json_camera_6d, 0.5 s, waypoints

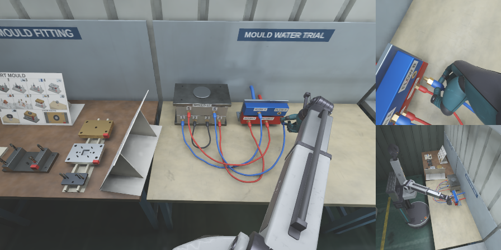R 492 -9 967, -67 14 73, 69 47 55, 0, tips 18 36 104, 19 61 104, 7 33 70, -8 29 64, -17 31 57. Base. Camera 823, 0 -66 -75
{"arm": {"position": [0.492, -0.009, 0.967], "rotation": [0.263, -0.872, 0.413, 0.694, 0.469, 0.547], "gripper": 0.000, "thumb": [0.018, 0.036, 0.104], "index": [0.019, 0.061, 0.104], "middle": [0.007, 0.033, 0.070], "ring": [-0.008, 0.029, 0.064], "little": [-0.017, 0.031, 0.057]}, "base": [0.000, 0.000, 0.000]}

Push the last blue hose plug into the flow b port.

{"arm": {"position": [0.492, -0.024, 0.975], "rotation": [0.211, -0.887, 0.411, 0.692, 0.433, 0.578], "gripper": 0.000, "thumb": [0.020, 0.060, 0.083], "index": [0.024, 0.040, 0.089], "middle": [0.007, 0.032, 0.070], "ring": [-0.008, 0.029, 0.063], "little": [-0.017, 0.031, 0.057]}, "base": [0.000, 0.000, 0.000]}
